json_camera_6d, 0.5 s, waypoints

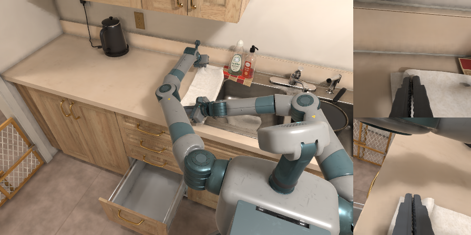R 10 -36 1292, -74 1 68, 39 -81 44, 3. L 175 -335 1579, 37 4 93, 93 5 -37, 5. Camera 1834, -2 -70 -71
{"right": {"position": [0.010, -0.036, 1.292], "rotation": [-0.554, -0.589, -0.588, 0.391, -0.808, 0.441], "gripper": 0.003}, "left": {"position": [0.175, -0.335, 1.579], "rotation": [0.063, -0.998, 0.013, 0.926, 0.054, -0.373], "gripper": 0.005}}

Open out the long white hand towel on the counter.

{"right": {"position": [0.000, -0.071, 1.224], "rotation": [-0.542, -0.605, -0.583, 0.395, -0.796, 0.459], "gripper": 0.006}, "left": {"position": [0.118, -0.393, 1.534], "rotation": [0.058, -0.998, 0.019, 0.934, 0.048, -0.354], "gripper": 0.000}}
